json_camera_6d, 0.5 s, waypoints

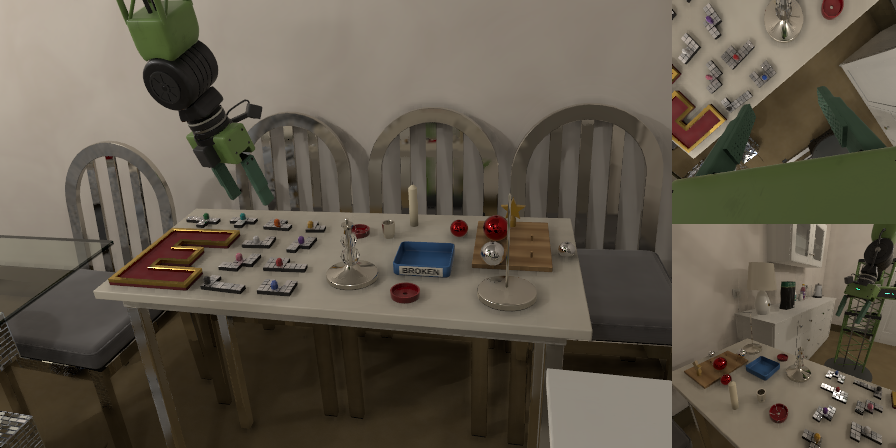R -154 -51 1011, 36 76 54, 73 13 -67, 83. Base. Camera 601, -10 -91 -41
{"arm": {"position": [-0.154, -0.051, 1.011], "rotation": [0.582, -0.637, 0.505, 0.729, 0.134, -0.671], "gripper": 0.083}, "base": [0.000, 0.000, 0.000]}

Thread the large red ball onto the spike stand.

{"arm": {"position": [0.024, -0.076, 1.082], "rotation": [0.658, -0.732, 0.178, 0.503, 0.252, -0.827], "gripper": 0.083}, "base": [0.000, 0.000, 0.000]}
